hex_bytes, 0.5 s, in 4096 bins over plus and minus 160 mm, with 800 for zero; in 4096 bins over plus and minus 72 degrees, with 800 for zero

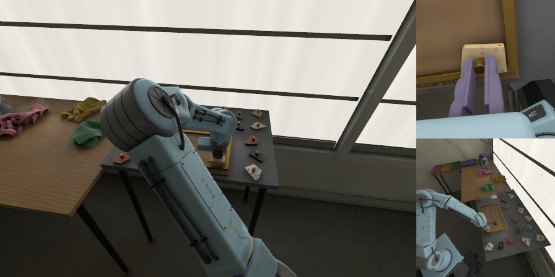R 43 551 555, 3 97 24, 99 0 -14, 12. Base. Head -27 40. Camera 1446, 0 64 77, 100 0 0

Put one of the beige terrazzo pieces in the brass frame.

7FD8098407FA802802E48800800800800800
